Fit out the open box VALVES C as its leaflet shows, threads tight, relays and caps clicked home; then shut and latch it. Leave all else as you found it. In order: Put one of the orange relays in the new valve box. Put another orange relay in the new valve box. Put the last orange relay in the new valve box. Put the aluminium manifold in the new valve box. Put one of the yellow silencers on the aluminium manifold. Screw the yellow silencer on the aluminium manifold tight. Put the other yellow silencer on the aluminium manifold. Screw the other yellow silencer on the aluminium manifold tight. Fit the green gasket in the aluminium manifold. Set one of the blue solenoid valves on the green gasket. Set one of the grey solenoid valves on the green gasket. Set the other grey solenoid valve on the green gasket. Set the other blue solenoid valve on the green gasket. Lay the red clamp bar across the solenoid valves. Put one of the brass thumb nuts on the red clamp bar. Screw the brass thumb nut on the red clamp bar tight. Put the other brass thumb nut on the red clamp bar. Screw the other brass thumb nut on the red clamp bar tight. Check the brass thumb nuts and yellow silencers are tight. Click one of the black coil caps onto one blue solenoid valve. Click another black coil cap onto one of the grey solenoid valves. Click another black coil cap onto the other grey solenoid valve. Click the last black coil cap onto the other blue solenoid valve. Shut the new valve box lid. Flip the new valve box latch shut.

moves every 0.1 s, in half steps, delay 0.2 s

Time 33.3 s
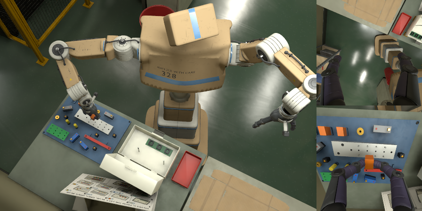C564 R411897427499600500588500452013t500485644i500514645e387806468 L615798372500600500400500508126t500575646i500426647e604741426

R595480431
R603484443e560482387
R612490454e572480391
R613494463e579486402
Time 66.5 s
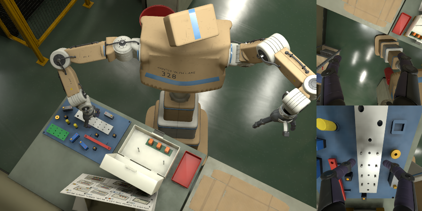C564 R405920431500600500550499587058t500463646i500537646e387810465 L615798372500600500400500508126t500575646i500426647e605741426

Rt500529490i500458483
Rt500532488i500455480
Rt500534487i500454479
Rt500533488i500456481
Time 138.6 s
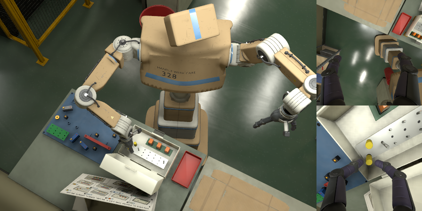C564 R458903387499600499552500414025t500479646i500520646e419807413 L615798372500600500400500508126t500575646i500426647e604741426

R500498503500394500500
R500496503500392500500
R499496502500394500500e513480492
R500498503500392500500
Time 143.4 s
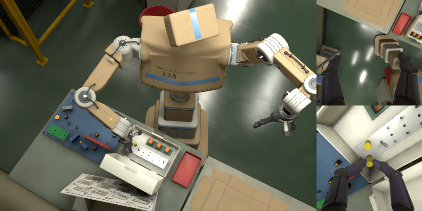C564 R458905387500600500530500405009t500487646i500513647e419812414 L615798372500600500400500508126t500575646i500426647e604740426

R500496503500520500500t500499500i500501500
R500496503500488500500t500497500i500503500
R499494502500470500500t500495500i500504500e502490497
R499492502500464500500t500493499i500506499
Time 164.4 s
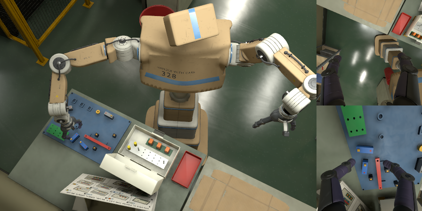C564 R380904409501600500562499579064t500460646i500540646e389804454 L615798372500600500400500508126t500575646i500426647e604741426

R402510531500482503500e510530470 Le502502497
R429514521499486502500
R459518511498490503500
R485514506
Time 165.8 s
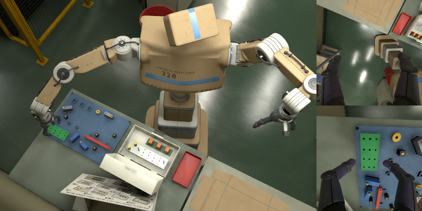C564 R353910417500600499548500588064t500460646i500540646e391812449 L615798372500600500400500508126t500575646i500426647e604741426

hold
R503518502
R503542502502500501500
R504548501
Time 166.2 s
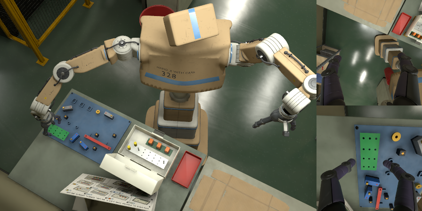C564 R354910417500600499548501588064t500460646i500540646e391812449 L615798372500600500400500508126t500575646i500426647e604741426

R503540502500500500500
R503534502
R503526502
R503514502
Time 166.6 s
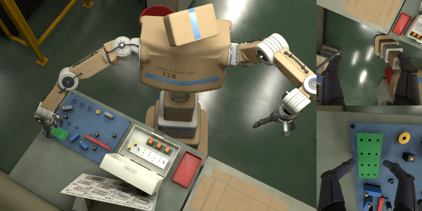C564 R354921417501600501548499588064t500460646i500540646e395820444 L615798372500600500400500508126t500575646i500426647e604741426

R503502502
Rt500502500i500497500
Rt500507499i500490499
Rt500512498i500484498
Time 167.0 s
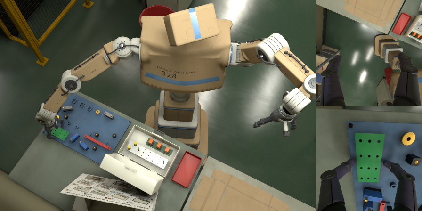C564 R354924417500600500548500588064t500460646i500540646e397824443 L615798372500600500400500508126t500575646i500426647e604741426

Rt500513498i500482498
Rt500513498i500484498
hold
Ri500485498
Rt500512498i500484497
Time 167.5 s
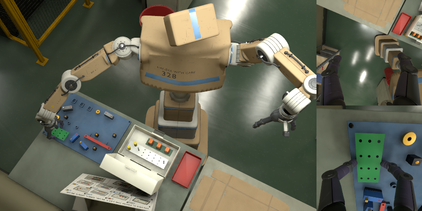C564 R354924417500600500548500588051t500465645i500533645e397824443 L615798372500600500400500508126t500575646i500426647e604741426

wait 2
R512474501
R525448496
R555434487
R587430478
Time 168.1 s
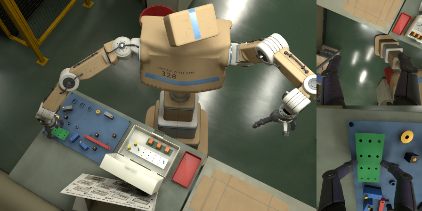C564 R355921416500600500548500588051t500466645i500533646e395822444 L615798372500600500400500508126t500575646i500426647e604741426

R603430473
R606434469
R606436469
R602438471
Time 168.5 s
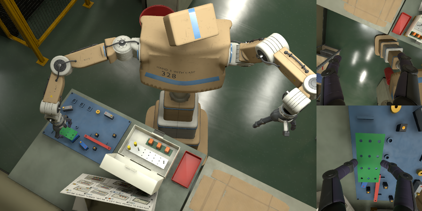C564 R373907411499600499548501588051t500466645i500533646e389809455 L615798372500600500400500508126t500575646i500426647e604741426

R604438471
R606444472e512478464
R613454470e522470444
R614466468e526466432
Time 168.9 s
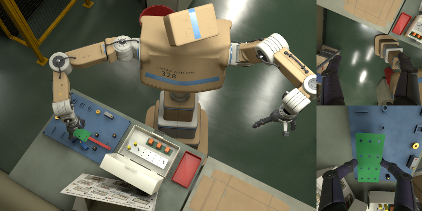C564 R395894404499600499548501588051t500466645i500533646e389805454 L615798372500600500400500508126t500575646i500426647e604741426

R617478468e534474425
R615490467e543484420
R618496466e556482412
R616496470e563482417
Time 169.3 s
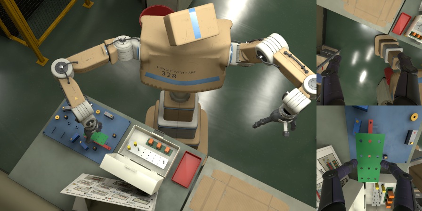C564 R420888397499600500548500588051t500466645i500533646e394799442 L615798372500600500400500508126t500575646i500426647e603740426

R618496469
R617496468
R618498466
R618498466
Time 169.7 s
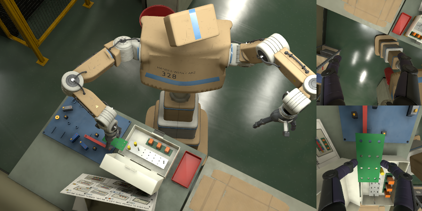C564 R445888389500600500548500588051t500466645i500533646e407796423 L615798372500600500400500508126t500575646i500426647e604741426

R617498468e599494442
R616500470e609490449
R608514469e609504459
R596536472t500510499i500485498
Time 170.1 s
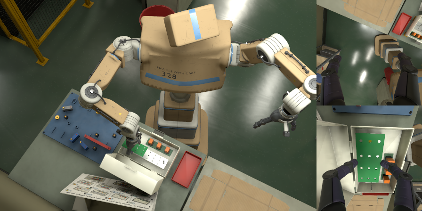C564 R471888381500600501548500588051t500466645i500533646e428796409 L615798372500600500400500508126t500575646i500426647e604741426

R559566485t500508499i500488498
R524584495t500507499i500490498
R503572500t500506499i500491499
R494550501t500505499i500493499
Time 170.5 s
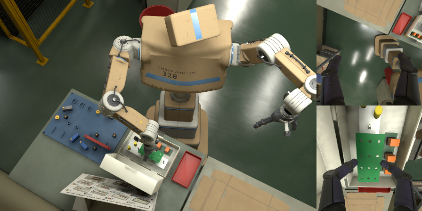C564 R489899376500600501548499588051t500466646i500533646e448801402 L616798372500600500400500508126t500575646i500426647e604741426

R495522504
Rt500504500i500493499
Ri500494499
R498498503
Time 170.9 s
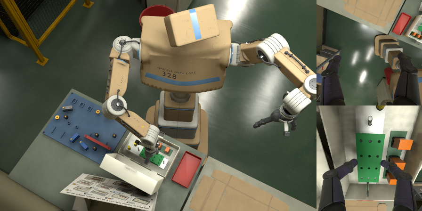C564 R489909376500600500548500588052t500465646i500534646e451809402 L615798372500600500400500508126t500575646i500426647e604741426

hold
hold
R495498504t500504499i500495499
R492498504
Rt500503499
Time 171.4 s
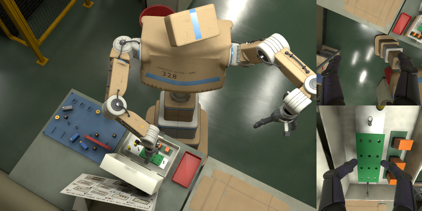C564 R489909376500600500548500588052t500465646i500534646e451809402 L616798372500600500400500508126t500575646i500426647e604741426

Rt500504499i500494499
R498498503t500505499i500492499
Rt500507499i500491498
hold
R499500502502500501500
R499502502t500506499i500492499
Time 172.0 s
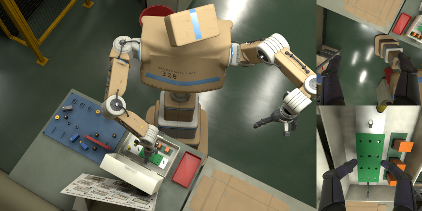C564 R488909376500600500548500588052t500465646i500534646e450809402 L616798372500600500400500508126t500575646i500426647e604741426

R500502503503500500500
hold
R499500502t500505499i500492499
R498500503
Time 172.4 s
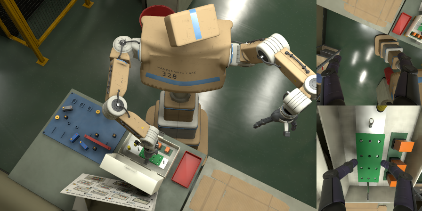C564 R488910376500600502548498588052t500465646i500534646e451810402 L616798372500600500400500508126t500575646i500426647e604741426

R498500503
R498500503
R499500502
hold
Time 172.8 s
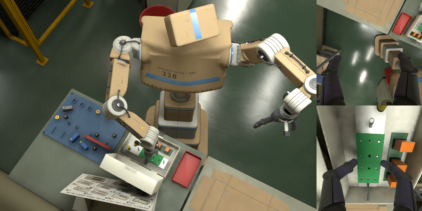C564 R488910376500600502548498588052t500465646i500534646e451810402 L616798372500600500400500508126t500575646i500426647e604741426

hold
R498500503
R498504503
R498506503
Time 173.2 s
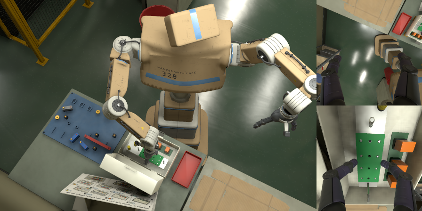C564 R488911376500600502548498588052t500465646i500534646e452810402 L616798372500600500400500508126t500575646i500426647e604741426

R498504503
hold
hold
hold
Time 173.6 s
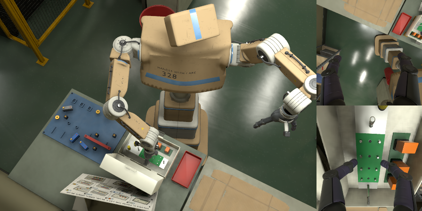C564 R488912376500600502548498588052t500465646i500534646e452811402 L616798372500600500400500508126t500575646i500426647e604741426

Rt500503500i500496500
Rt500501500i500500501
Rt500498500i500502500
Rt500497500i500503500
R500498503t500497500
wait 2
R498498503i500501500
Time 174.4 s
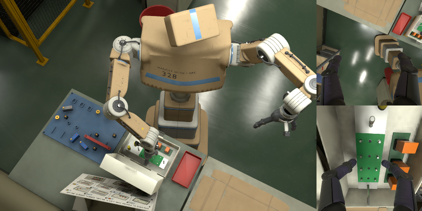C564 R488912376500600502548498588058t500462646i500537647e452812402 L616798372500600500400500508126t500575646i500426647e604741426

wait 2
R498482503
R498454503
R483436510500510500500
R454432525500530500500
R424444538500548500500t500497500i500504500e412466521
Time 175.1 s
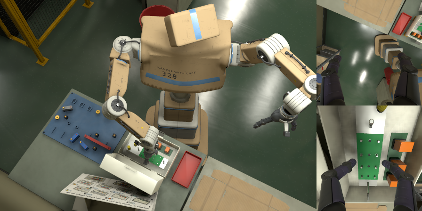C564 R488908376500600502548499588059t500462646i500537646e451809402 L616798372500600500400500508126t500575646i500426647e604741426

R404472548500558500500e399482531
R392492554502566501500i500503500e397498543
R391498555502568501500
R393498552500568500500
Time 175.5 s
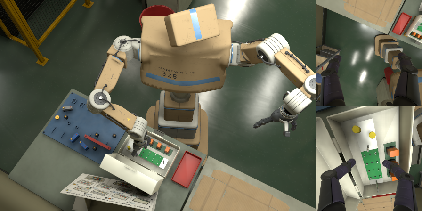C564 R473897383500600500573500568064t500460646i500540647e432802406 L615798372500600500400500508126t500575646i500426647e604740426

R393500549501568498500
R391504541503564500500
R387510527502562501500
R388514513500560503500e453506562
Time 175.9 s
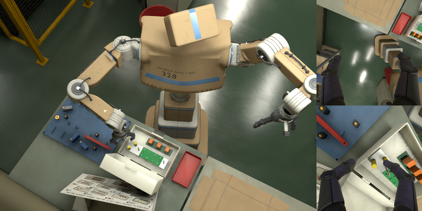C564 R449897394501600500598499522065t500459646i500541646e409803421 L615798372500600500400500508126t500575646i500426647e604741426

R385518503500558503500e465506554
R386520499499556502500e473506542
R388520498499556502500
R390520497499554502500
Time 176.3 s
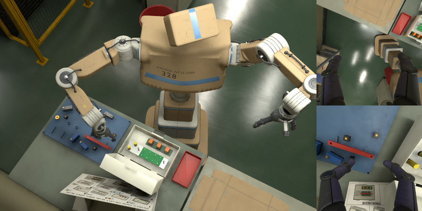C564 R424901397501600500597499476065t500459646i500541646e397805436 L615798372500600500400500508126t500575646i500426647e604741426

R398520499499548502500
R420520500499540502500
R454522501500524503500
R483516500500510503500
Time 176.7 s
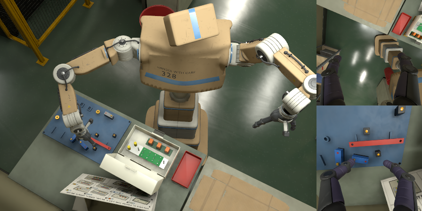C564 R399906396501600500580499439065t500459646i500541646e394807442 L615798372500600500400500508126t500575646i500426647e604741426

R497506500
R502498501
hold
hold
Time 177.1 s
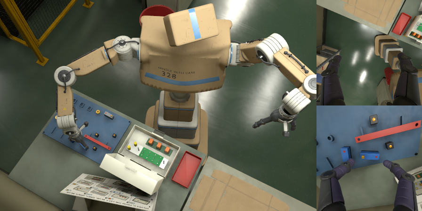C564 R393910396500600501572500430065t500459646i500541646e394810441 L615798372500600500400500508126t500575646i500426647e604741426

hold
hold
R507496500
hold
R506496502
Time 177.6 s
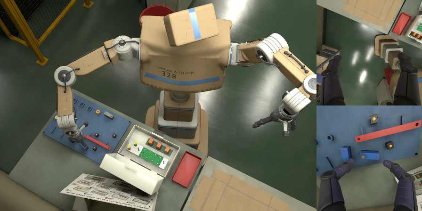C564 R393910396500600500572500431065t500459646i500541646e394810441 L615798372500600500400500508126t500575646i500426647e604741426

hold
hold
hold
R500512503
R500528503
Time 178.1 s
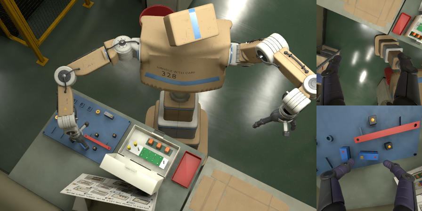C564 R393910396500600500572500431065t500459646i500541646e395810441 L615798372500600500400500508126t500575646i500426647e604741426

R500534503
R500532503497502500500t500506500i500494500
R503528502t500503500i500496500
R503522502t500514498i500480497
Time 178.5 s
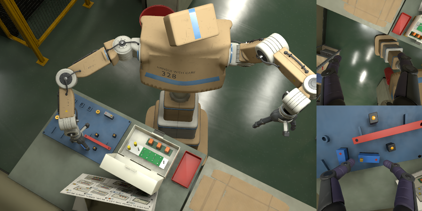C564 R393915396500600501572500431065t500459646i500541646e396812439 L615798372500600500400500508126t500575646i500426647e604741426

R502510504t500505500i500495500
Rt500501500i500501500
Rt500512498i500482497
R502498501t500525493i500464488
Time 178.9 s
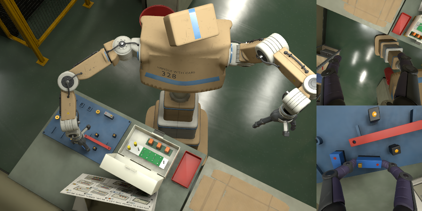C564 R393921396500600499571500430052t500465646i500533646e397815439 L615798372500600500400500508126t500575646i500426647e604741426

Rt500533488i500453479
Ri500455480
Rt500531489i500456481
Rt500529491i500458483
R505492504500498500500t500528491i500460484
R512470504500496500500t500527492i500461485
R526448502500490500500
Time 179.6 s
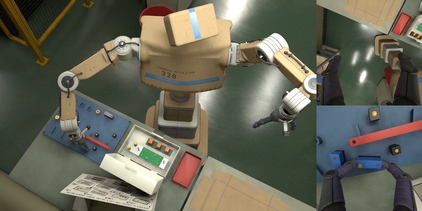C564 R393921396500600499571499430049t500467645i500533646e397816439 L615798372500600500400500508126t500575646i500426647e604741426

R560438503500476500500t500526492e494464498
R591438506500462500500i500462485
R605438507502456501500
R611442506503454500500
